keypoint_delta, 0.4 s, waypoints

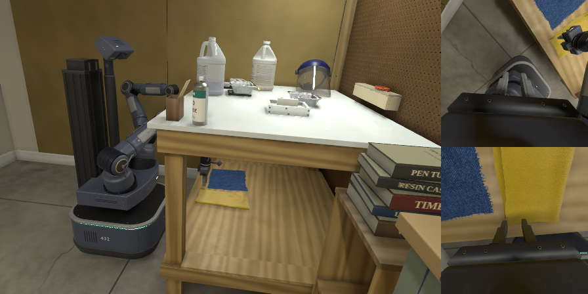R -50 809 1499, 0 100 0, -13 0 -99, 30. L -276 499 1645, 0 100 0, 62 0 -78, 26. Camera 1124, 2 35 94, 100 -6 0

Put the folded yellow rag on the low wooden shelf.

R513472488 L500500500
